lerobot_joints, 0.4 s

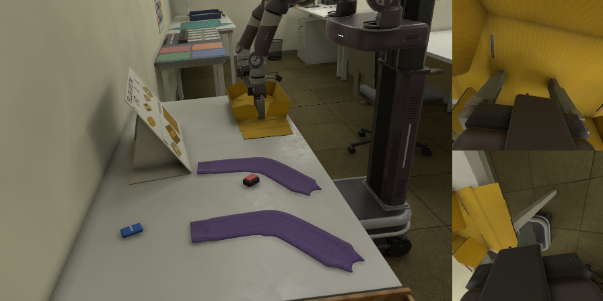R joints 33 94 -5 59 32 54 -57, 470 -340 -9, 0 50 -86, 0 -86 -50, 0. L joints -19 63 29 66 0 23 19, 469 44 15, 0 0 -100, 0 -100 0, 94. Torso joints 778. Base. Camera 673 1447 556, -3 -89 -45, -99 8 -8
{"right_j1.pos": 32.5, "right_j2.pos": 94.2, "right_j3.pos": -4.5, "right_j4.pos": 58.7, "right_j5.pos": 31.6, "right_j6.pos": 53.7, "right_j7.pos": -56.5, "right_grip.pos": 0, "left_j1.pos": -19.3, "left_j2.pos": 63.1, "left_j3.pos": 28.5, "left_j4.pos": 65.8, "left_j5.pos": 0.3, "left_j6.pos": 22.7, "left_j7.pos": 19.0, "left_grip.pos": 100, "t1.pos": 778.4, "forward.pos": 0.0, "left.pos": 0.0, "turn_left.pos": 0.0}

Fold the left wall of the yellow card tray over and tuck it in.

{"right_j1.pos": 31.0, "right_j2.pos": 90.7, "right_j3.pos": -3.0, "right_j4.pos": 63.3, "right_j5.pos": 32.8, "right_j6.pos": 50.3, "right_j7.pos": -57.0, "right_grip.pos": 0, "left_j1.pos": -19.4, "left_j2.pos": 65.3, "left_j3.pos": 28.2, "left_j4.pos": 64.3, "left_j5.pos": 0.2, "left_j6.pos": 22.6, "left_j7.pos": 19.1, "left_grip.pos": 100, "t1.pos": 777.3, "forward.pos": 0.1, "left.pos": 0.0, "turn_left.pos": 0.0}
